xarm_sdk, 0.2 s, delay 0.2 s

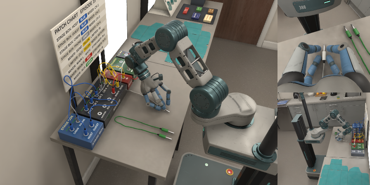R 389 2 878, -67 23 -71, 71 49 -50, 30, tips 0 -25 157, 25 0 157, 0 24 157, -25 0 157. Base. Camera 215 845 1758, 24 -69 -68, -94 -35 2
arm.set_servo_cartesian([388.8, 2.2, 877.8, -144.5, -29.6, 105.5])
arm.set_gripper_position(158)
arm.move_thumb(0.0, -24.8, 157.2)
arm.move_index(25.0, 0.0, 157.2)
arm.move_middle(0.0, 24.1, 157.3)
arm.move_ring(-24.8, 0.0, 157.1)
base.move(0.0, 0.0, 0.0)

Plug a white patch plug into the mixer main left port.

arm.set_servo_cartesian([388.8, 2.5, 876.9, -144.6, -29.6, 105.5])
arm.set_gripper_position(133)
arm.move_thumb(0.0, -20.8, 157.2)
arm.move_index(21.0, 0.0, 157.2)
arm.move_middle(0.0, 20.5, 157.2)
arm.move_ring(-20.8, 0.0, 157.2)
base.move(0.2, 0.0, 0.0)
